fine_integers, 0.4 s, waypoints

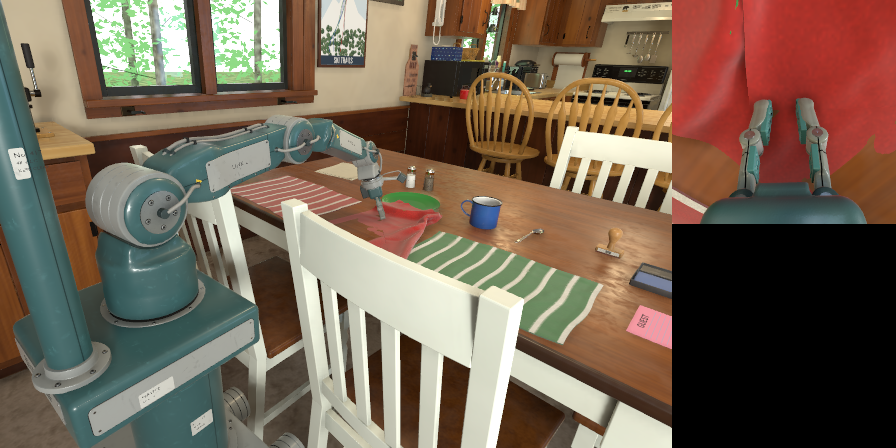R 40 -746 774, -27 -20 -94, -60 80 0, 19. Base. Camera -585 248 1232, 58 -71 -39, -77 -64 3
4024,-74602,77399,8814,-26686,1496,1900,0,0,0

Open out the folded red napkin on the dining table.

4009,-74586,77224,8661,-26696,1663,903,2,-9,2
